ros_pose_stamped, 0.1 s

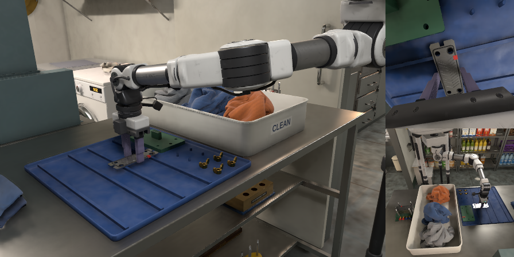R 802 187 25, 0 0 -100, -93 36 0, 49. Base. Camera 288 906 403, 39 -86 -33, -91 -40 -3
pose: {position: {x: 0.8021, y: 0.1871, z: 0.0246}, orientation: {x: -0.567, y: 0.824, z: -0.001, w: 0.001}}
gripper: {position: 0.0489}
base: {forward: 0.0000, left: 0.0000, turn_left: 0.000}

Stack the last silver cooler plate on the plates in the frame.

pose: {position: {x: 0.8015, y: 0.1858, z: 0.0321}, orientation: {x: -0.567, y: 0.824, z: -0.001, w: 0.001}}
gripper: {position: 0.0379}
base: {forward: 0.0002, left: 0.0002, turn_left: 0.000}
